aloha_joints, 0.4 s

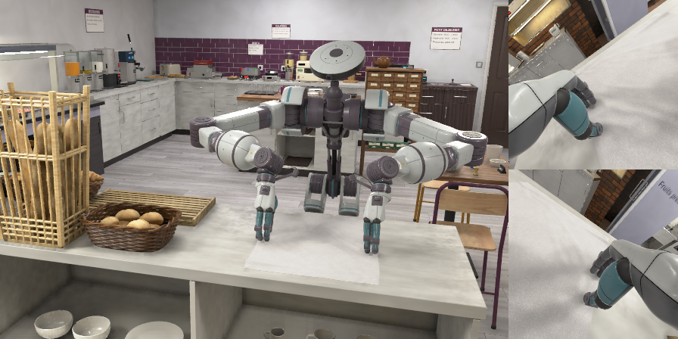R joints 109 43 -89 99 51 -67 64, 835 -145 936, 0 1 -100, 100 0 0, 50, tips 21 23 153, 30 93 155, 6 94 155. L joints 108 48 -87 98 52 -65 58, 838 204 935, 0 1 -100, -100 0 0, 50, tips 21 -23 153, 29 -93 154, 6 -93 155. Torso joints 439. Camera 2397 190 1599, -94 -23 -27, -24 97 1
[1.881, 0.835, -1.520, 1.718, 0.910, -1.133, 1.016, 0.42, 0.021, -0.023, 0.153, 0.029, -0.093, 0.154, 0.006, -0.093, 0.155, 1.911, 0.751, -1.560, 1.720, 0.898, -1.167, 1.112, 0.42, 0.021, 0.023, 0.153, 0.030, 0.093, 0.155, 0.006, 0.094, 0.155, 0.439]

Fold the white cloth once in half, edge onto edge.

[1.877, 0.834, -1.521, 1.714, 0.909, -1.130, 1.015, 0.42, 0.022, -0.023, 0.154, 0.029, -0.093, 0.155, 0.006, -0.093, 0.155, 1.904, 0.749, -1.561, 1.716, 0.893, -1.163, 1.112, 0.43, 0.022, 0.022, 0.154, 0.030, 0.093, 0.155, 0.006, 0.093, 0.155, 0.439]
